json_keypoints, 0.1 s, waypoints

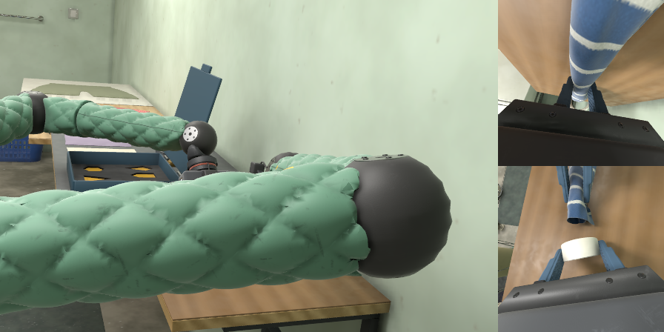R 690 131 46, -15 55 -82, 96 27 0, 63. L 673 241 41, 0 -62 -78, 100 0 0, 27. Camera 215 -846 476, 43 87 -24, 90 -41 11
{"right": {"points": [708.2, 64.4, 144.7, 650.1, 119.7, 46.2, 730.0, 141.8, 46.4]}, "left": {"points": [672.8, 315.9, 134.4, 695.9, 241.1, 40.5, 649.2, 241.0, 40.7]}}

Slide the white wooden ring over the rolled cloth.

{"right": {"points": [707.5, 63.7, 145.6, 651.7, 119.6, 47.1, 726.9, 140.4, 47.2]}, "left": {"points": [672.6, 315.5, 134.5, 695.5, 241.3, 40.2, 650.1, 241.2, 40.2]}}
